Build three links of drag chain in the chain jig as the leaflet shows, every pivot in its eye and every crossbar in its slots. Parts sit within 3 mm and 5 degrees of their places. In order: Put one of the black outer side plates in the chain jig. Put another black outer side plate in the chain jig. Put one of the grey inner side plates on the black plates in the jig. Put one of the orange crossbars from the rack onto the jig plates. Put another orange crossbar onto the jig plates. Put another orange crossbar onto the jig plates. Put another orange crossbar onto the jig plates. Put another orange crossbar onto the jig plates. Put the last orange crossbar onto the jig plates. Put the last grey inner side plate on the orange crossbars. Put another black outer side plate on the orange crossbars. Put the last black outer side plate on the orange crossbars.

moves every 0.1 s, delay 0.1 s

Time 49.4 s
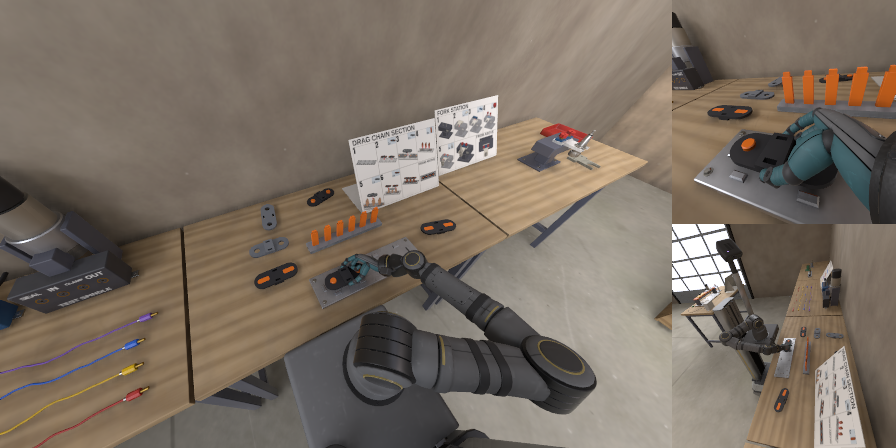C549 R508662336429561465456502590034t513508605i513571605m505538553e587610263 E474549

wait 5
R499500501
hold
hold
hold
R500500501
hold
hold
R500502500500499500500
R500504500
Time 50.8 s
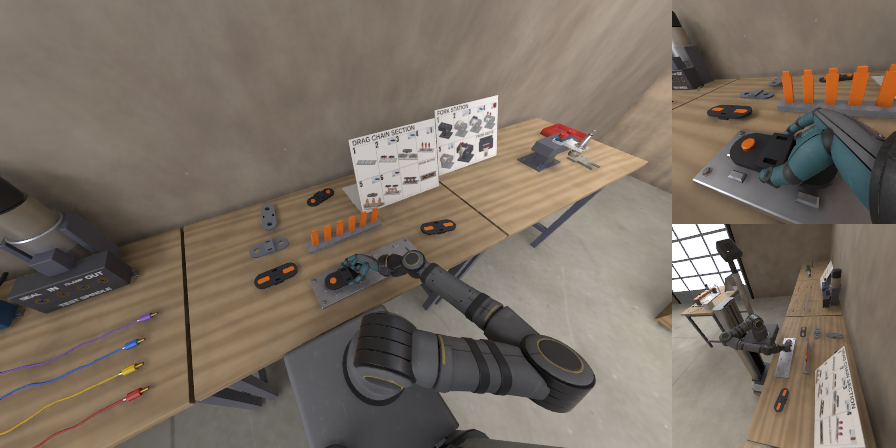C549 R508662336429561464456502590034t513508605i513571605m505538553e587610264 E474549

R500505500
R500505500
R500505501
R500505501501499500500
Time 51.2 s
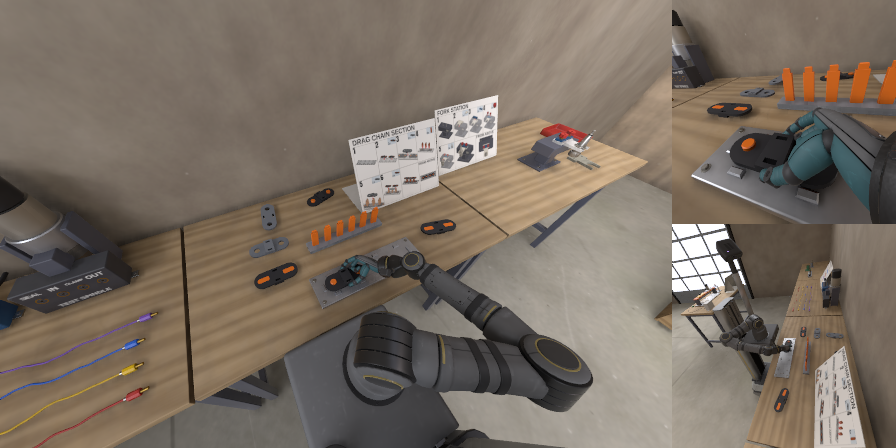C549 R508664336429561464456502590034t513508605i513571605m505538553e587611264 E474549

R500504501
R500504500
hold
hold
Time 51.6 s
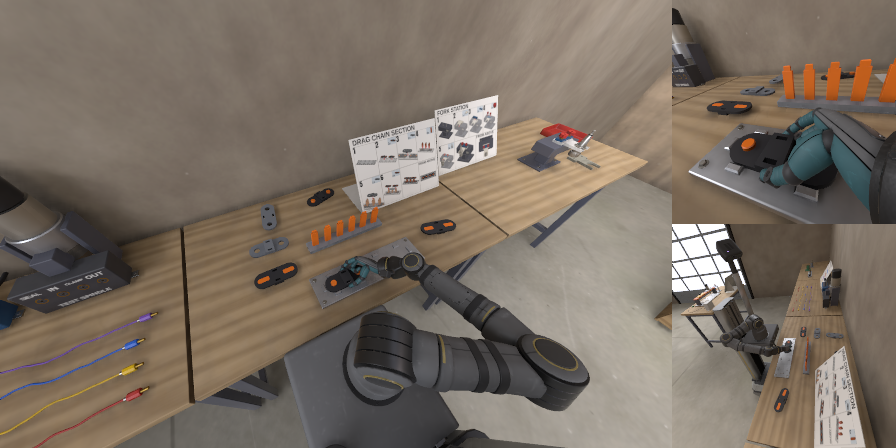C549 R508666336430561464455501589034t513508605i513571605m505538553e587612264 E474549

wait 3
Rt501523496i502476496m500500501
Rt501522497i502478497
R498501501t500507500i500493500m501500500
Rt500499500i500501500m500500499
Rt500498500i500502500
R499500500t500498500i500502500
Rt499498500i499503500
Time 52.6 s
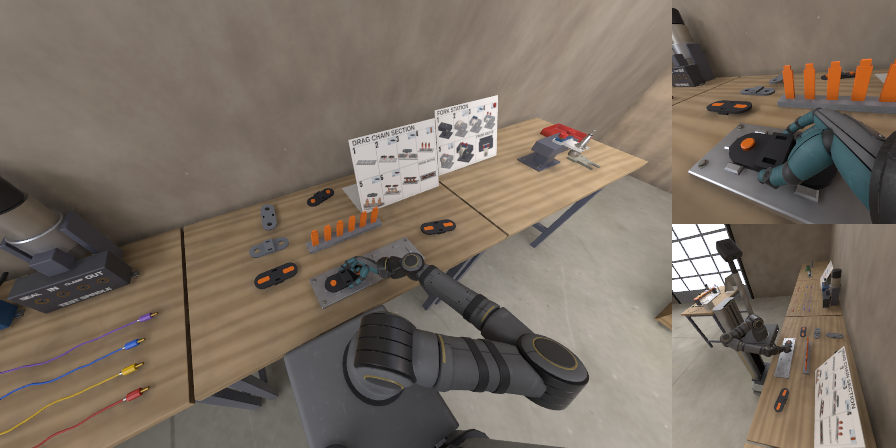C549 R508666336430561464455501589037t514506605i514573605m505538552e587612265 E474549

Rt499494500i499506500m500500502
Rt499492500i499509500m500499505
Rt499494500i499509499m500500506
Rt499496500i499506499m500500505
R500499501i500499500m500500505
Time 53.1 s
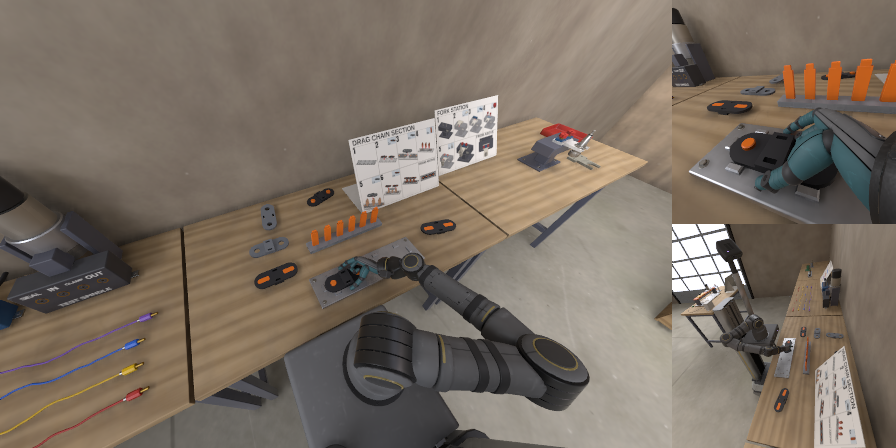C549 R508666336430561464455501589048t513499605i513582605m505537556e587612264 E474549

R500490501m500499504
R499479502
R496467511502500496500t500501500
R493460521505499491500i500499500m500500501e499470517
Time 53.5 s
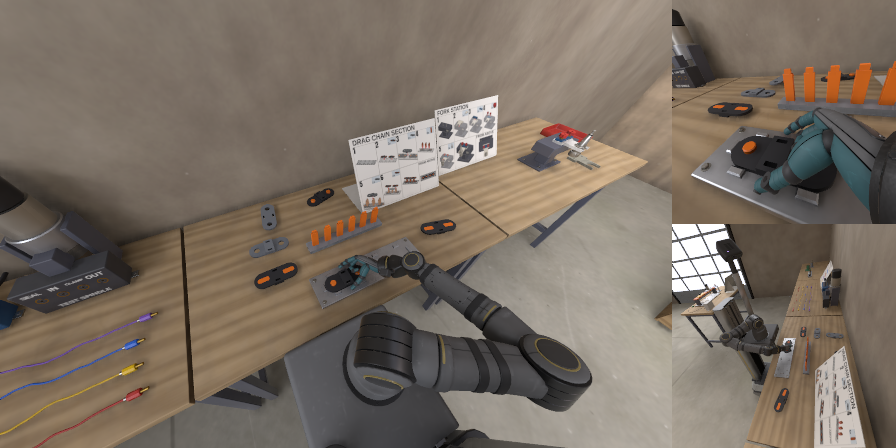C549 R508663336430561464455501589049t512497605i513581605m505536561e587610264 E474549

R490458534508497486500
R487459542510496483500
R485462547511496481500
R484466548512496480500
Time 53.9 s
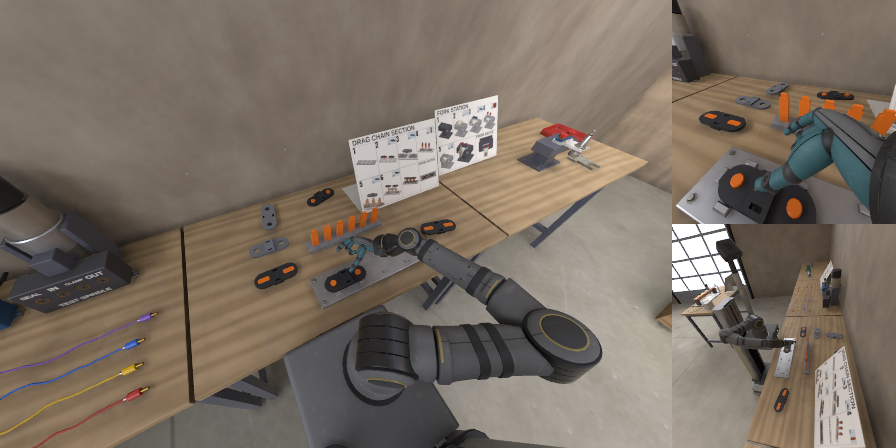C549 R506649346441574467452501588047t513498605i513580605m505536562e586598273 E474549

R484471549512496481500
R484477548512497481500
R484483548513497481500
R484489548514497481500e465470537
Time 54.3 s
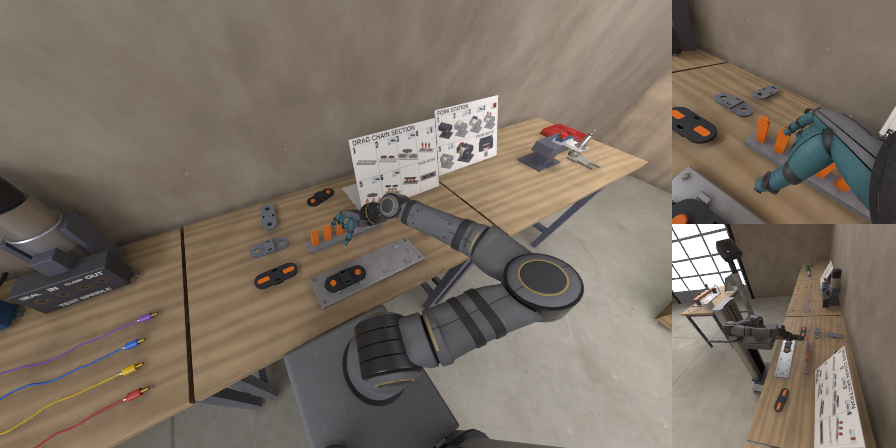C549 R501639363462589476448501585047t513498605i513580605m505536562e578582289 E474549

R485493548514496481500e463476536
R485497548514496481500e461480534
R485499548514496480500e459483532
R486500548514497481500
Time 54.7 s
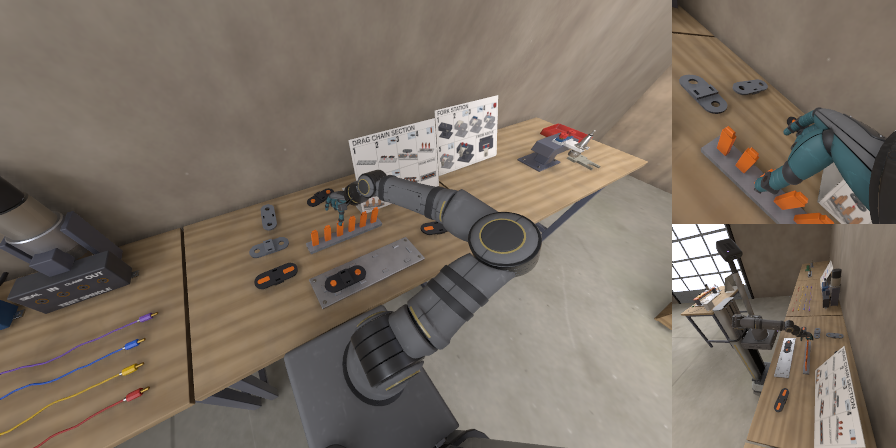C549 R497637380484598490444499583047t513498605i513580605m505536562e565572302 E474549

R486500547514497481500
R487502547514497481500
R487505547515496480500
R487508548515496480500
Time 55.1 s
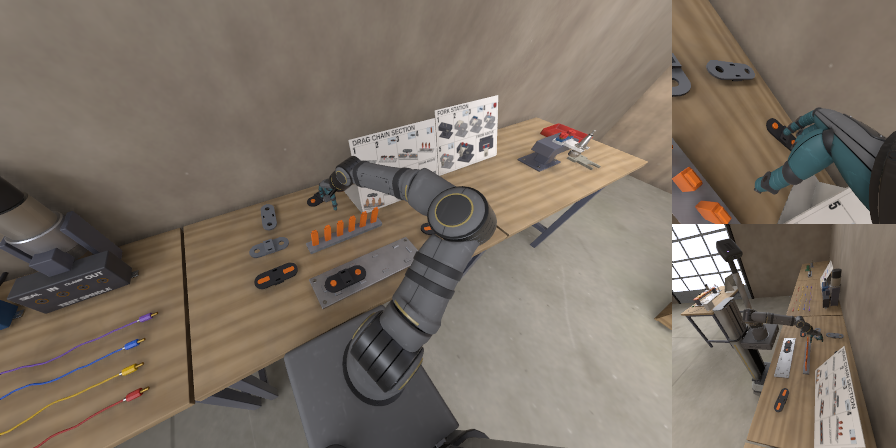C549 R492637397507600506440499580047t513498605i513580605m505536562e550569313 E474549

R487514548515496481500e460513528
R487519548515497481500e462520529
R488527547516497481500
R488532547516496481500
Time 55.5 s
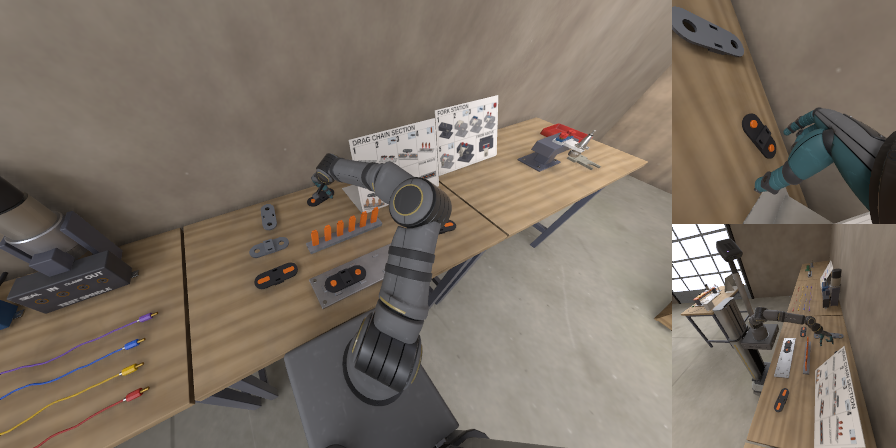C549 R487640414528593524436500577048t513498605i513580605m505536562e536573323 E474549

R488538547516496481500
R489540545515496482500
R492540536513497486500
R495536525509498490500
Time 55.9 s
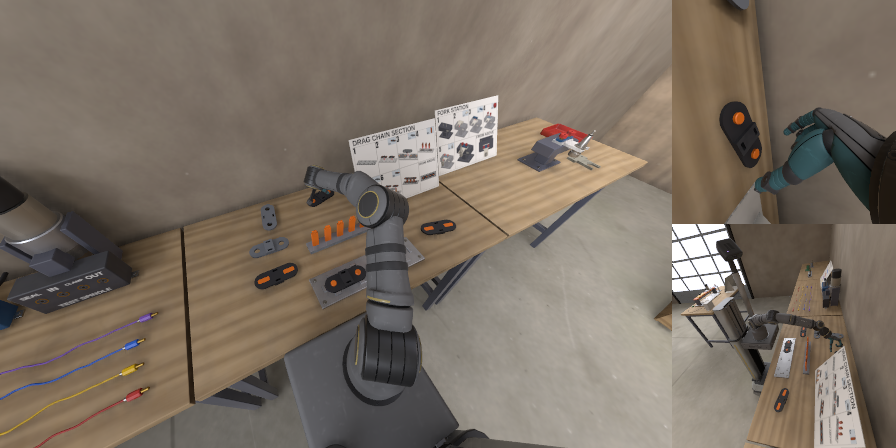C549 R483651431545579541433500574048t513498605i513580605m505536562e522585332 E474549

R499525513505498494500
hold
hold
hold
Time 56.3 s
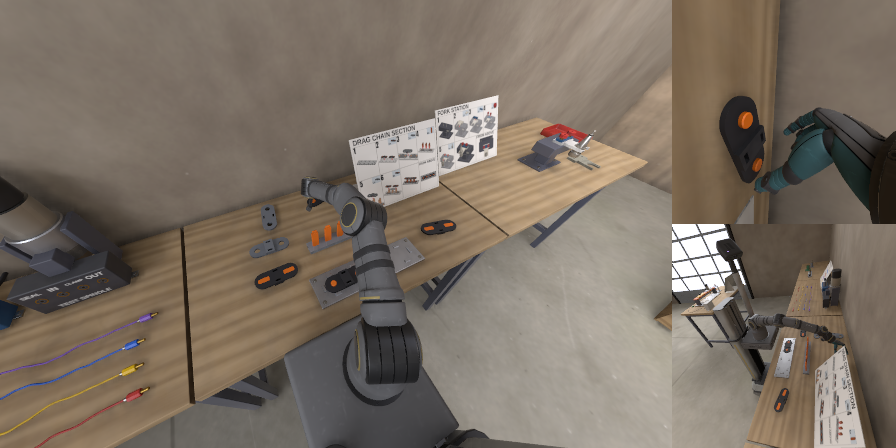C549 R481659437551571548431500572048t513498605i513580605m505536562e515595335 E474549

hold
hold
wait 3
R501500500
hold
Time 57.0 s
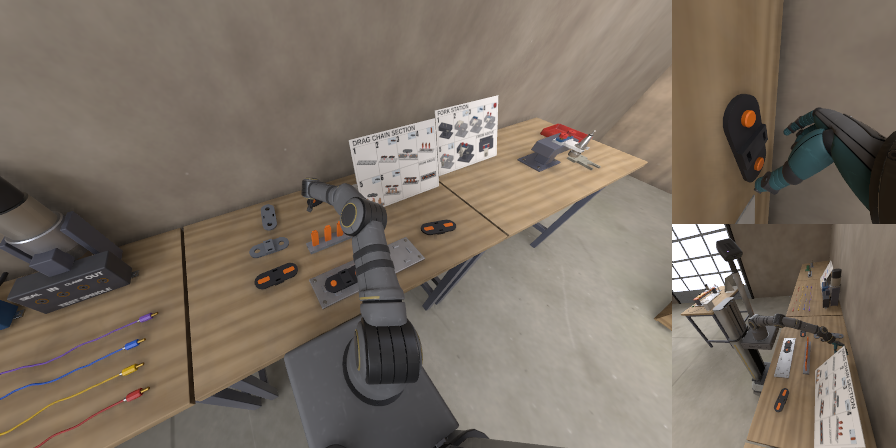C549 R482660438551571549431500572048t513498605i513580605m505536562e515595335 E474549

hold
R501508500501501500500t500501500i500499500
R500517500t500503501i500495501m500500499
R499523500t500500499i500498500m500501500
R500522500t500501500i500498500m500501500e499515503
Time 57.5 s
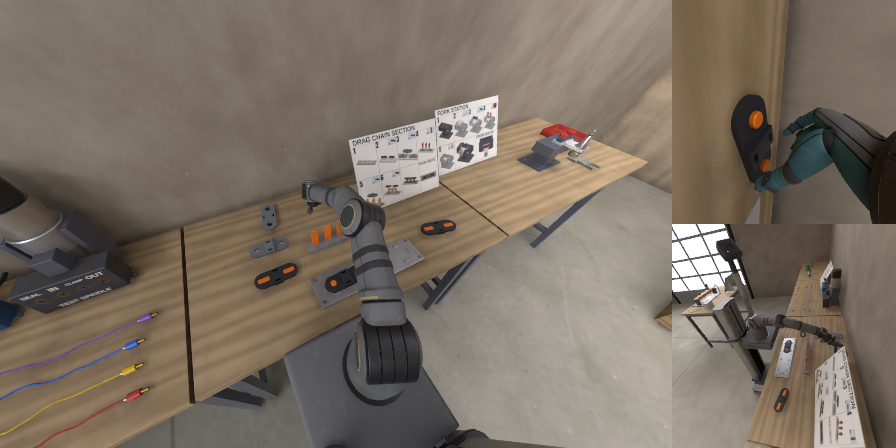C549 R482664438551571549431500573045t513500605i513578606m505536562e515596335 E474549

R500514500t500506500i500494500m500500499
Rt500501500i500500499m500499500
Rt500502500i500498500
Rt500507500i500493500m500500498
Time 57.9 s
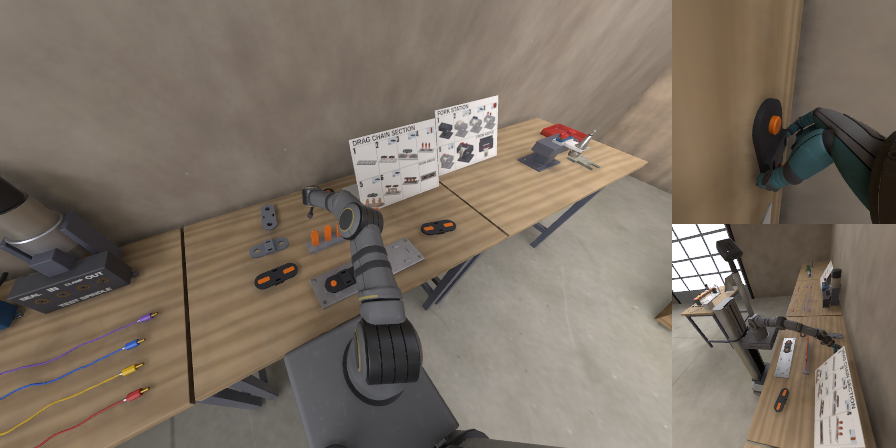C549 R482668438551571549431500573041t513502605i513575605m505536562e514600336 E474549

R501500500t500502499i500495500m500500501
Rt500507500i500496500m500500501
Rt500499500
Rt500506501i500493500m500500498
Rt501511500i501486499
R500499500t501514500i501486499m500500497
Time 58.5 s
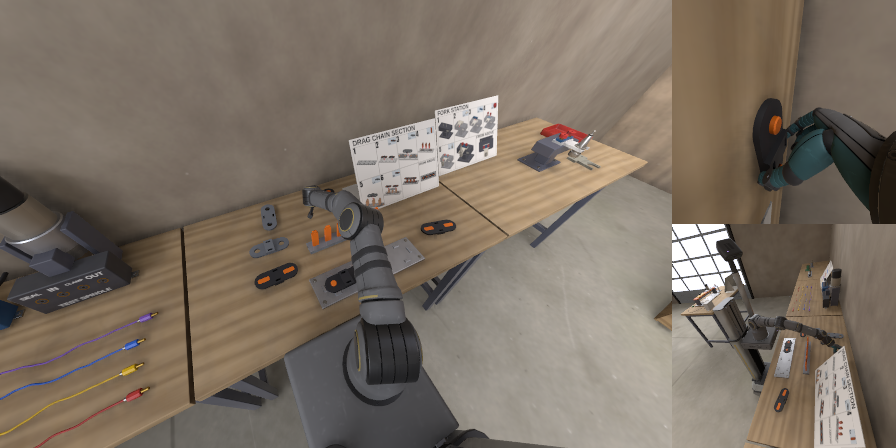C549 R482669438551571549431500573035t513505605i513570606m505536561e514600336 E474549

R500494500t501515499i501486499m500500497
R500488500i501486498
R500481500m500500497
R500476499
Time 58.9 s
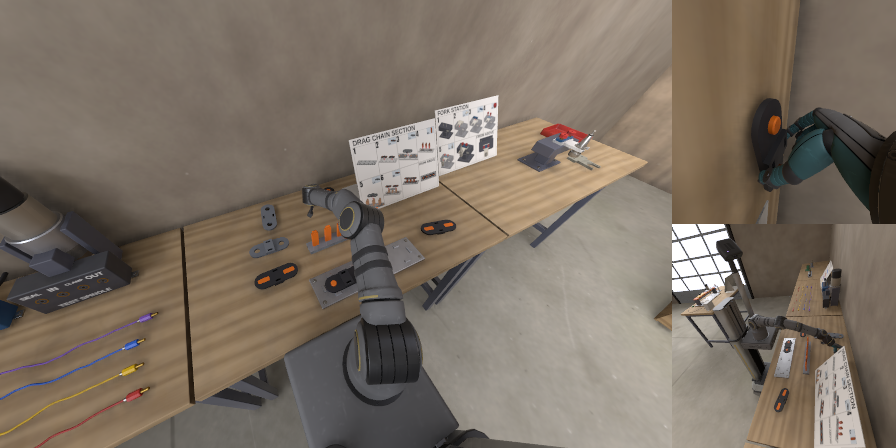C549 R482666438551570549431500573034t513506605i513569605m505536558e514599336 E474549

R500467500m500500497
R500463500499500500500
R500471500
Rm500501498
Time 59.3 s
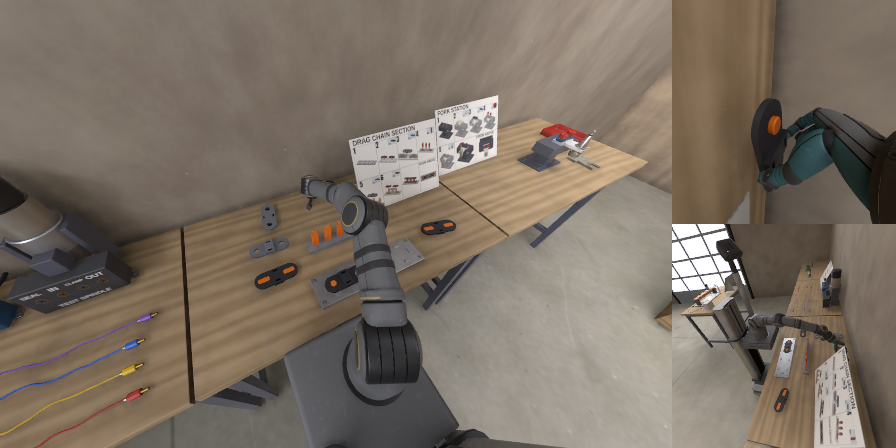C549 R482655438551571549431500573034t513506605i513569605m505536555e516594335 E474549

hold
hold
hold
B498504500
B494515500
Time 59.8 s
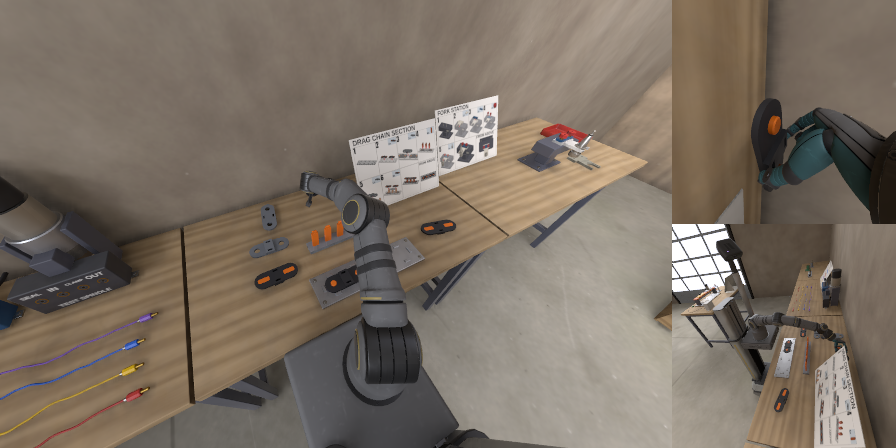C549 R482653438551571548431501573035t513506605i513569605m505537553e516592334 E474549

B488529500
B483541500
B480548500
B480549499
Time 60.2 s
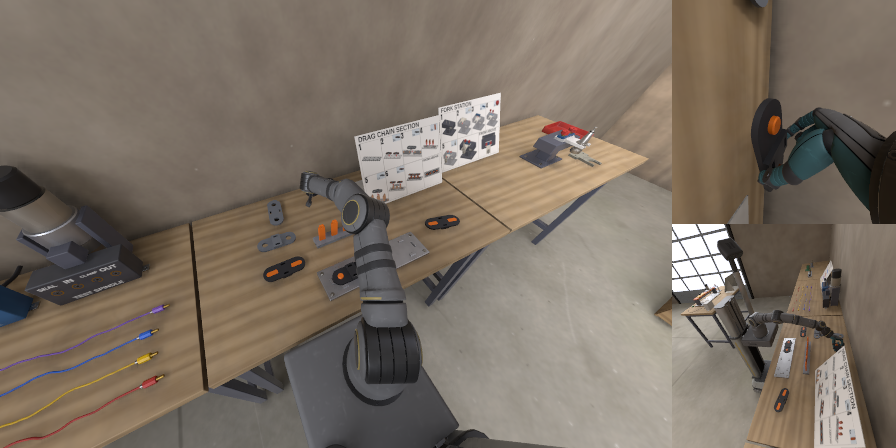C549 R481654437551571548431501573035t513506605i513569605m505537553e516592334 E474549

B483543499
B488531500
B493516500
B498511500
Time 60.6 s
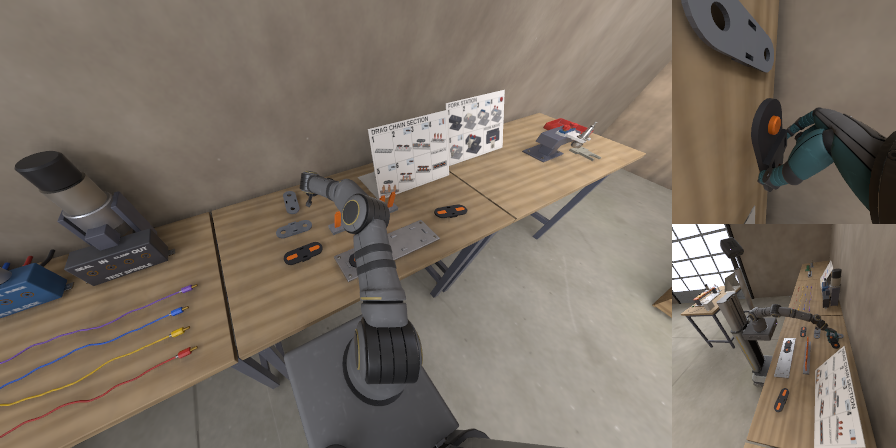C549 R482653438552571548431501573035t513506605i513569605m505537553e517592335 E474549

B502519500
B504534501
R496499498 B505546501
Rt499514499m500501499 B505552500
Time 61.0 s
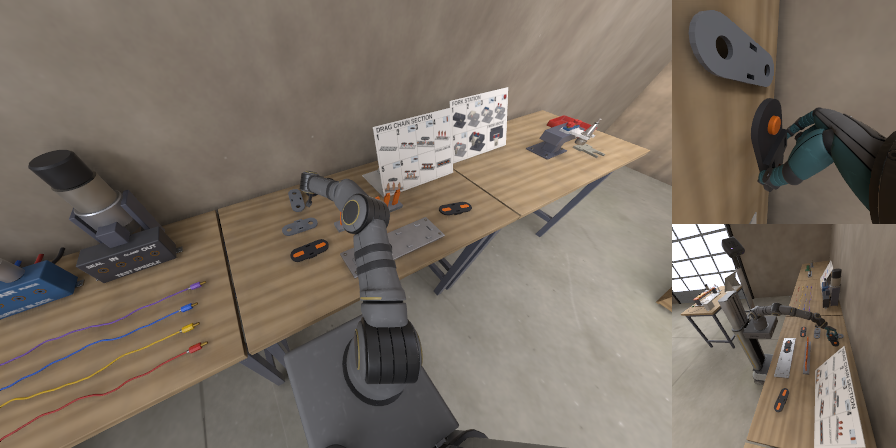C549 R481654437551571548431500573035t513506605i513569605m505537553e515592334 E474549

B505550500
B504542501
B503528501
hold
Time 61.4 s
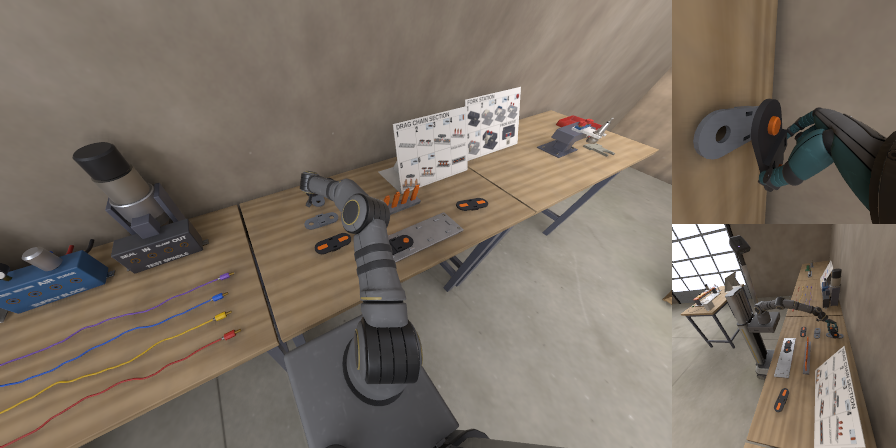C549 R482653438552571548431501573035t512506605i513569605m505538553e517592334 E474549

hold
hold
hold
hold
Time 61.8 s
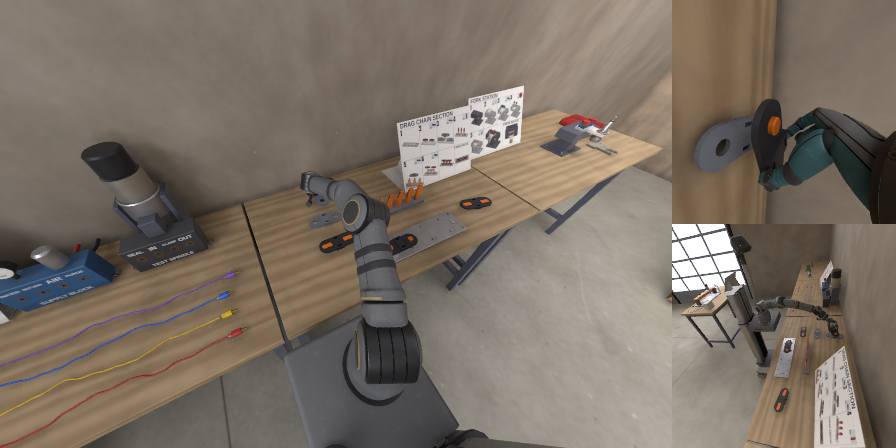C549 R482653437551571548431500573035t512506605i513569605m505538553e516592334 E474549

hold
R503497499
R514484491500501500500
R527469483500502500500
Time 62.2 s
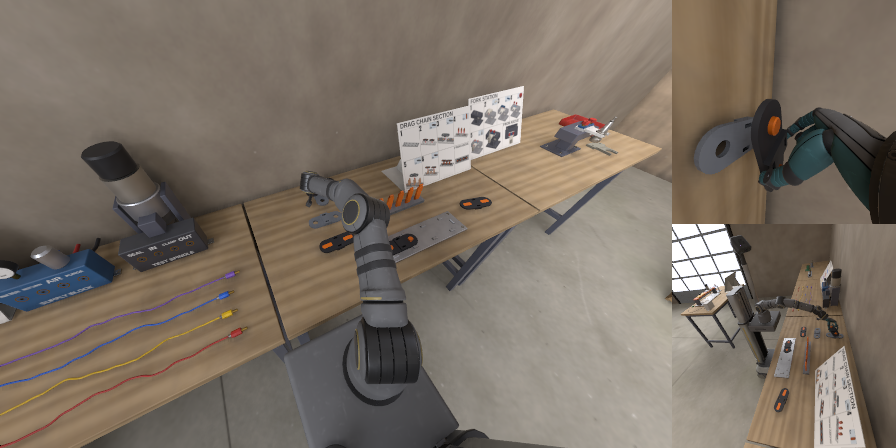C549 R482653437552571548431501573035t512506605i513569605m505538553e516591334 E474549

R536458476
R540455474500502500500
R540454474500503500500
R541454474499503500500t501515499
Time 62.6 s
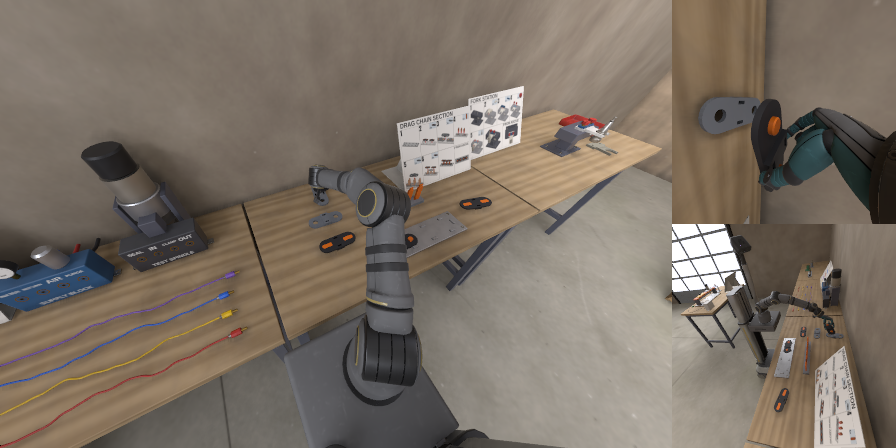C549 R492641431552571548432500574035t512506605i513569605m505538553e524577328 E474549

R541455474499503500500e522463464
R542456473499503500500e520467462
R546461473499504500500
R549467473500504500500
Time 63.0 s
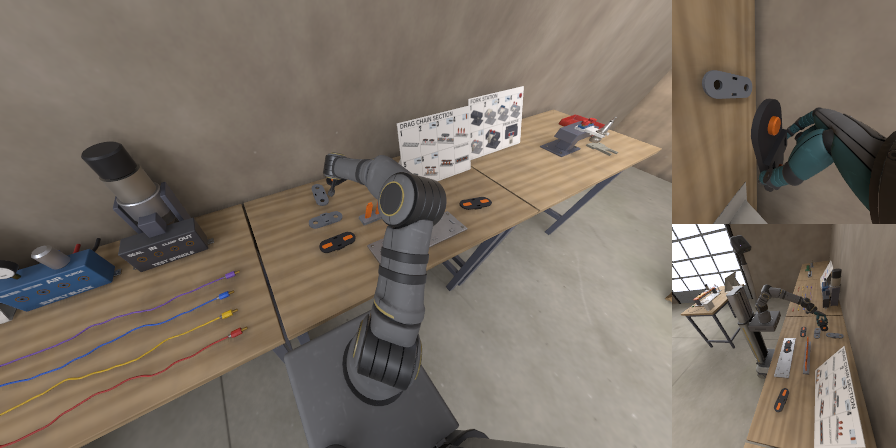C549 R507626422554571546435500576035t512506605i513569605m505538553e532563315 E474549

R553476473500504500500
R556484474500504500500
R559492474499505500500
R560497475499505500500
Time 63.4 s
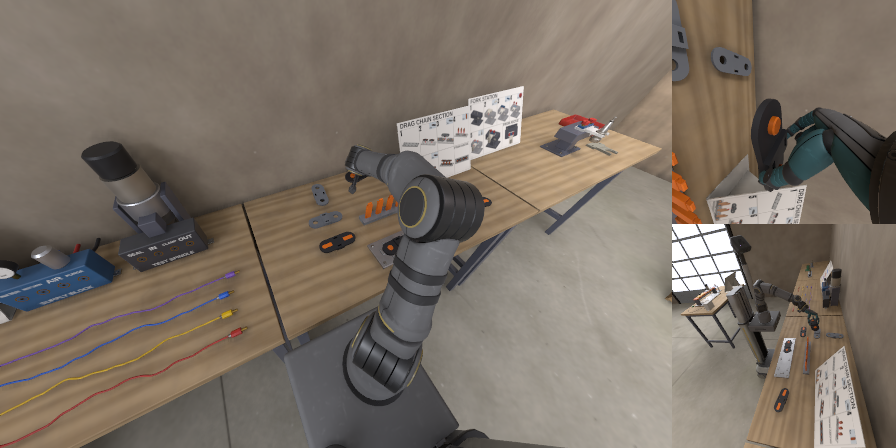C549 R522617414555571544438500578035t512506605i513569605m505538553e535554301 E474549

R561500476499505500500
R561502476500505500500
R561503476500505500500
R561504477500505500500
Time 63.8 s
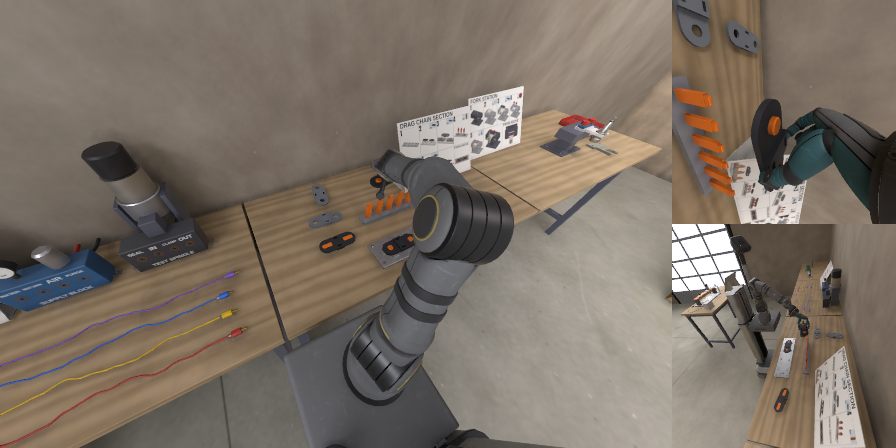C549 R543615405558571541442500582035t512506605i513569605m505538553e537551292 E474549

R560509478500505500500
R558515480500504500500
R554526483499504500500
R550535487499504500500
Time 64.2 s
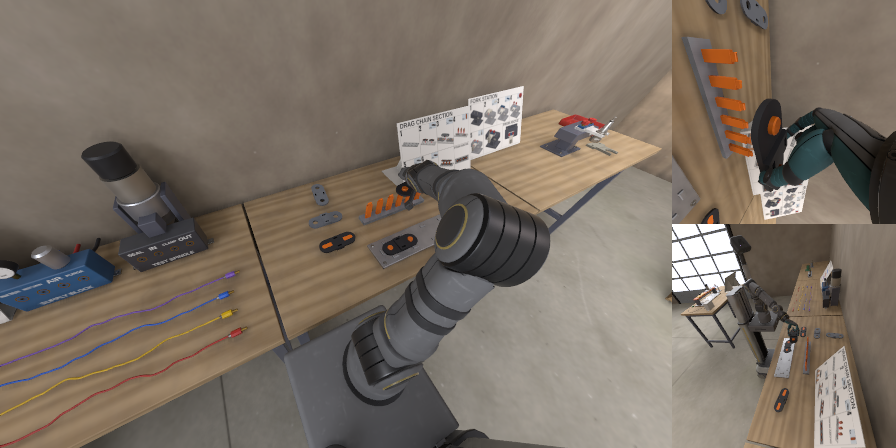C549 R567619396560571537448500585035t512506605i513569605m505538553e543552287 E474549

R543544492500504500500
R537549495500504499500
R533551497500504499500
R533552497
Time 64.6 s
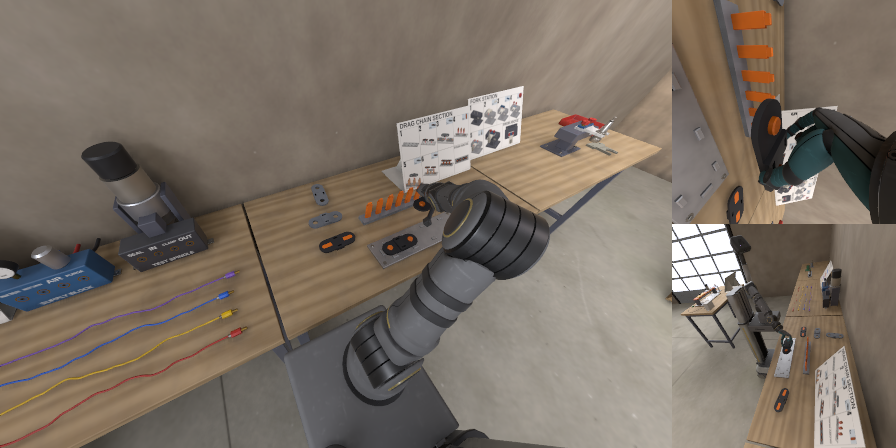C549 R583633392561571534451500587035t512506605i513569605m505538553e547555293 E474549

R533554498500503499500
R532555498500503500500
R523549499
R513538499
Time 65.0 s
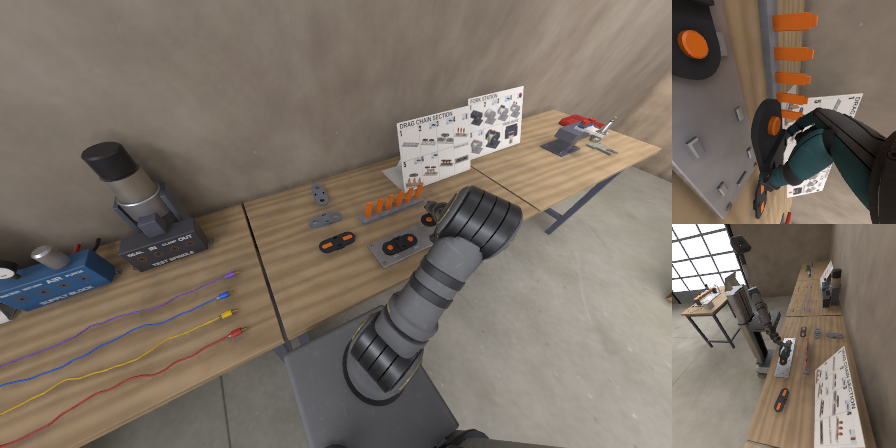C549 R595652391563571532455500589035t512506605i513569605m505538553e552563304 E474549

R505523500500501499500
hold
hold
R499500500
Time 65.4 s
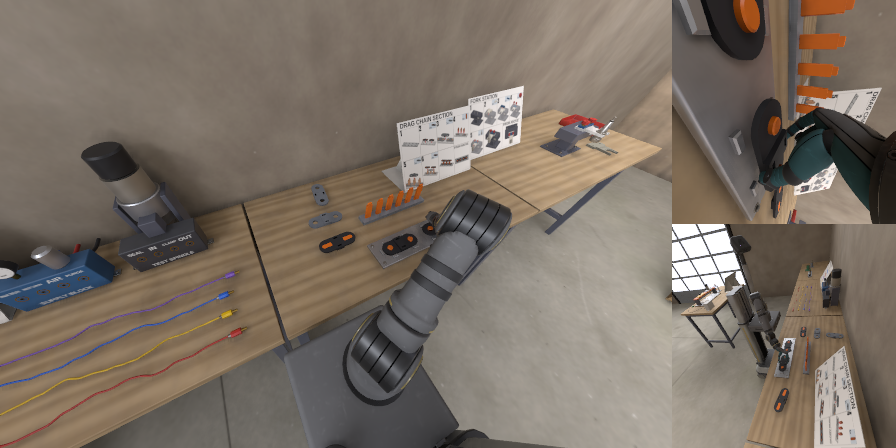C549 R599662391563571531456500590035t512506605i513569605m505538553e555569309 E474549

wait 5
R499499500
hold
R499499501
R499499501
hold
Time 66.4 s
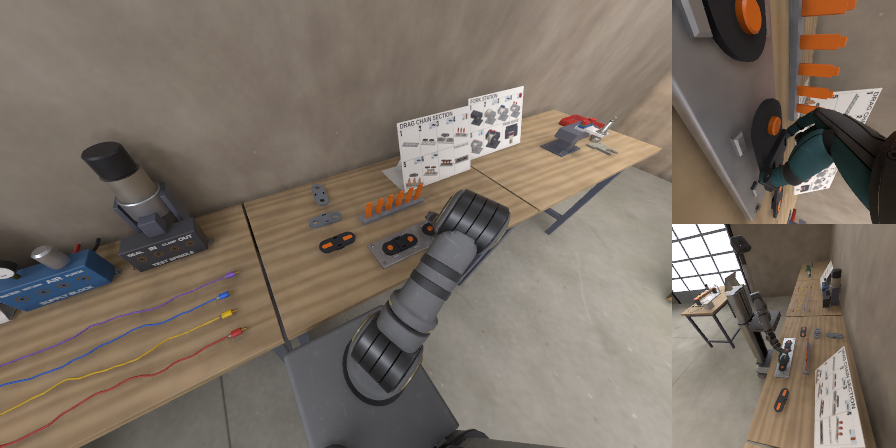C549 R598662391564571531456501590035t512506605i513569605m505538553e554569309 E474549

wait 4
R500502500
R500504499
R499505499t502514499
R499505500
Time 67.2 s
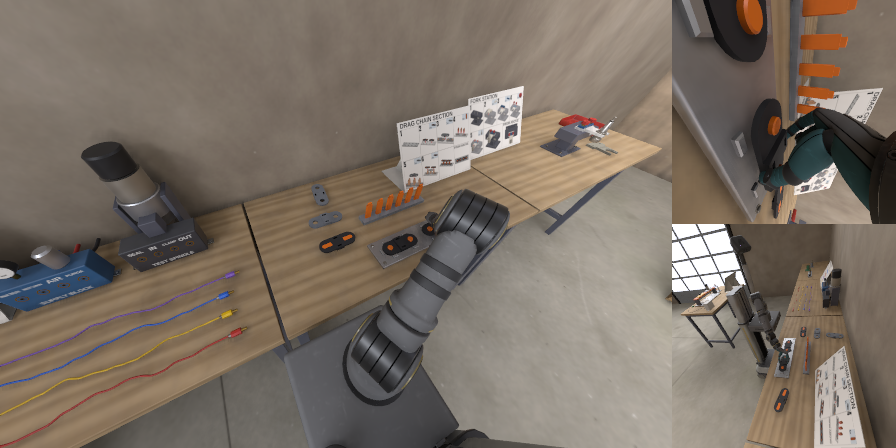C549 R598663391564571531456501590035t512506605i513569605m505538553e554569310 E474549

R499505501500500501500
R500504501
R500504500
R500503500500500501500
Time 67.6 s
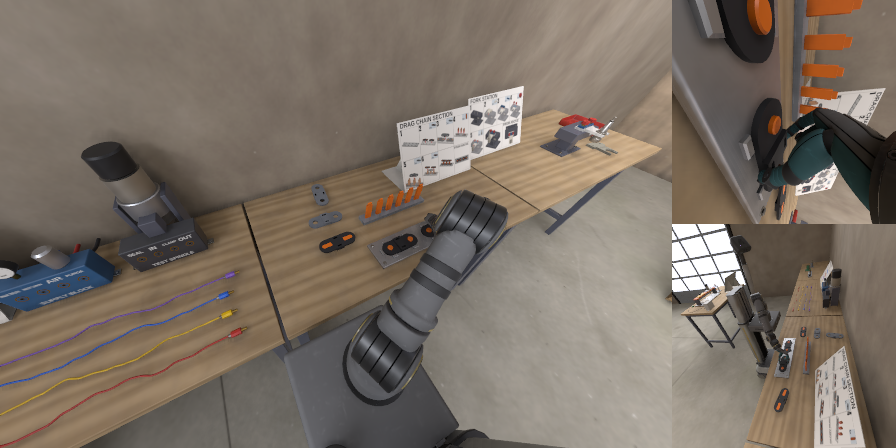C549 R598665391563571531456500590035t514506605i513569605m505538553e555570310 E474549

R500502500
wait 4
Rt501523497i502478496m500499501
Rt501521498i502480497
R501501501t500507500i500493500m501500500
Rt500499500i500501500m500501499
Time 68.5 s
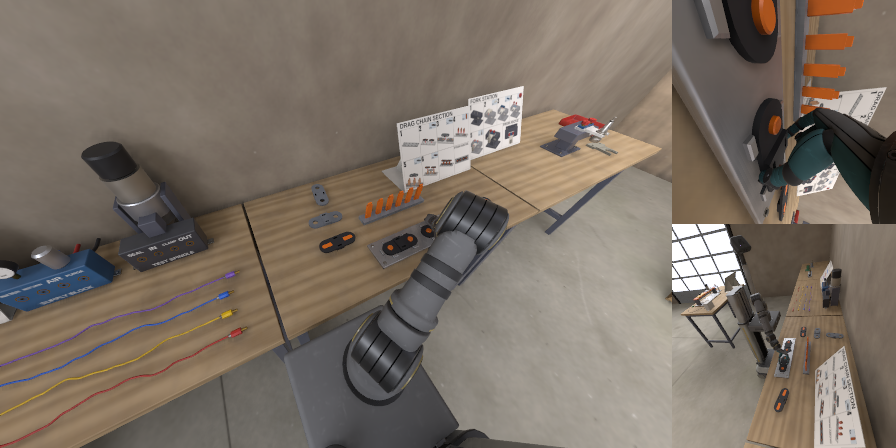C549 R598666391562572531456500590034t513506605i512569605m505538553e556570310 E474549

Rt500498500i500501500
Rt501498500i501502500
Rt501497500i501502500
Rt500494500i500507500m500499502
Rt500491500i500509500m500499504
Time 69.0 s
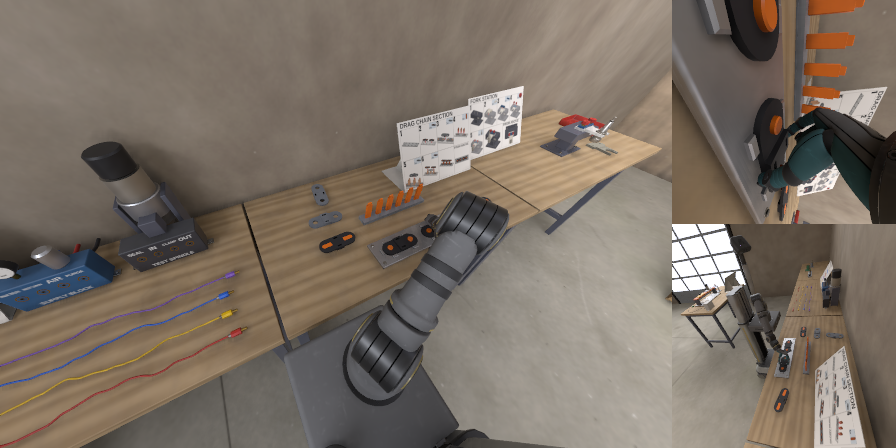C549 R598666391562572531456500590039t513504605i513572605m505539552e556571311 E474549

Rm500500505
Rt500498500m500500505
R499498500t500502500m500500505
R499489500m500499504
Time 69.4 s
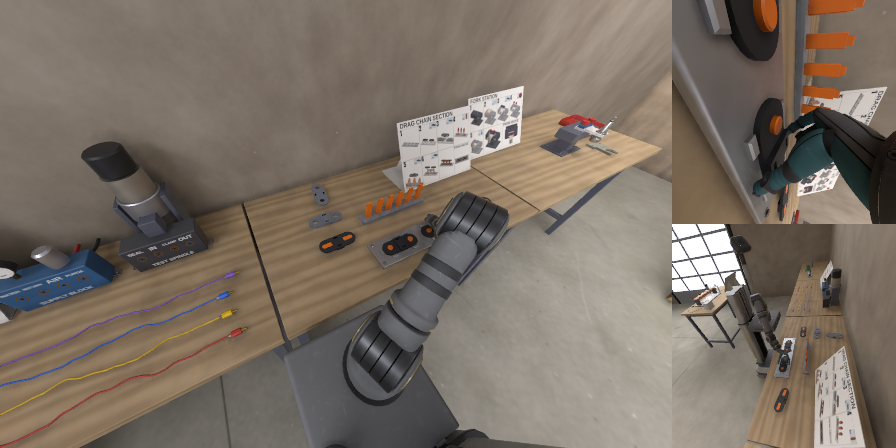C549 R599666391562572531456500590051t512495605i513580605m505538556e556571311 E474549

R498479500500501501500m500499504
R493470503502502505500
R487467505504504509500
R481470508506506514500
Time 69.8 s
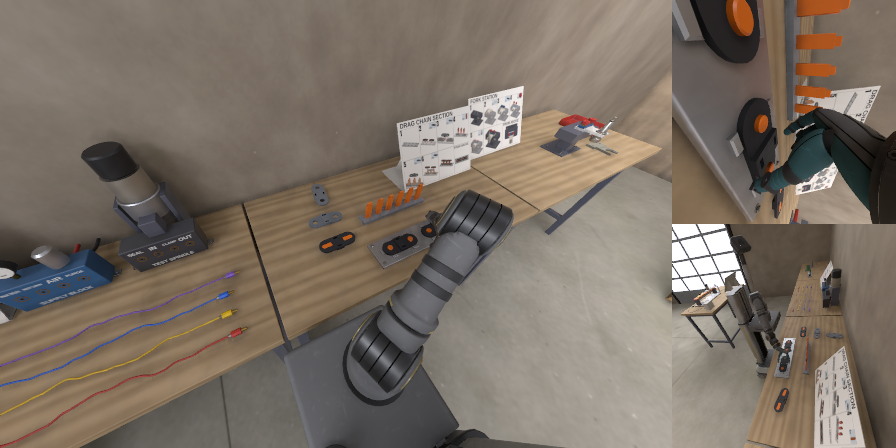C549 R598660391561573531457498590048t513498605i513581605m505537562e555567308 E474549

R477475509508508517500
R475479510508508519500
R474479511509508520500
R474480510509508520500
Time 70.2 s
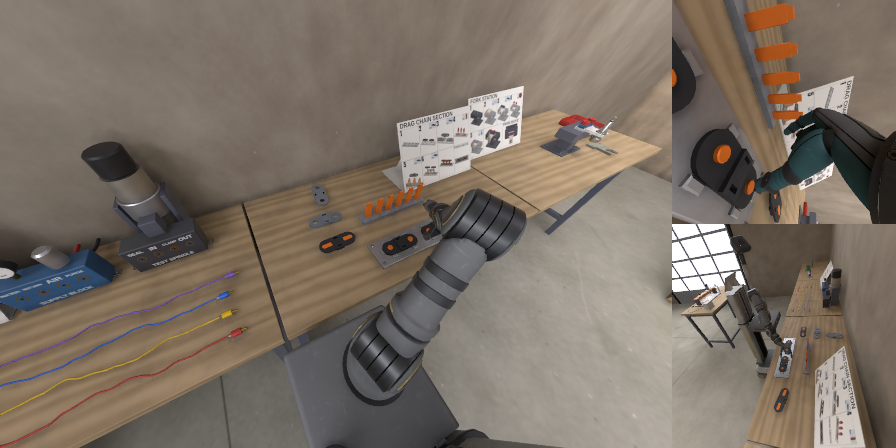C549 R590651394550581532466484593048t513498605i513581605m505537563e553563303 E474549

R474481510509509520500
R473482510508509520500
R472483511508508520500
R471485511508508520500
